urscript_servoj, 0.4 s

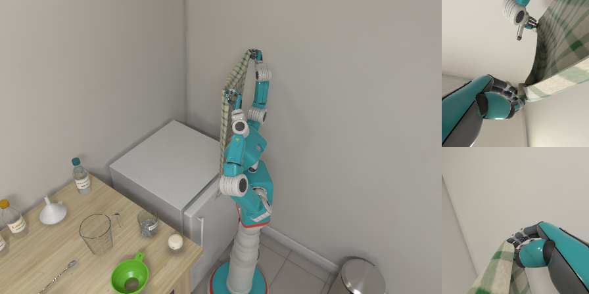R joints 43 138 39 56 37 -79 72, -31 -464 642, 60 -80 -5, -73 -57 38, 0, tips 11 28 80, 14 38 82, 3 39 82, -8 35 81, -18 36 72. L joints 147 10 -53 83 66 -22 -8, 142 -129 640, 63 -72 28, 76 49 -43, 0, tips 9 -29 81, 13 -38 83, 3 -34 82, -9 -32 80, -18 -33 72. Torso joints 357. Camera 400 939 1322, -17 -73 -66, -98 18 5
servoj([0.7569, 2.4009, 0.6791, 0.9809, 0.6420, -1.3871, 1.2569]) # right
rq_move(254) # right
set_thumb([0.011, 0.028, 0.080]) # right
set_index([0.014, 0.038, 0.082]) # right
set_middle([0.003, 0.039, 0.082]) # right
set_ring([-0.008, 0.035, 0.081]) # right
set_little([-0.018, 0.036, 0.072]) # right
servoj([2.5648, 0.1699, -0.9298, 1.4561, 1.1574, -0.3916, -0.1483]) # left
rq_move(255) # left
set_thumb([0.009, -0.029, 0.081]) # left
set_index([0.013, -0.038, 0.083]) # left
set_middle([0.003, -0.034, 0.082]) # left
set_ring([-0.009, -0.032, 0.080]) # left
set_little([-0.018, -0.033, 0.072]) # left
set_torso([0.357])

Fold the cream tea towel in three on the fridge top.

servoj([0.7591, 2.4061, 0.6827, 0.9761, 0.6444, -1.3814, 1.2499]) # right
rq_move(255) # right
set_thumb([0.011, 0.032, 0.079]) # right
set_index([0.014, 0.034, 0.081]) # right
set_middle([0.003, 0.038, 0.082]) # right
set_ring([-0.008, 0.036, 0.081]) # right
servoj([2.5700, 0.1711, -0.9257, 1.4537, 1.1648, -0.3910, -0.1506]) # left
set_thumb([0.011, -0.035, 0.078]) # left
set_index([0.013, -0.031, 0.080]) # left
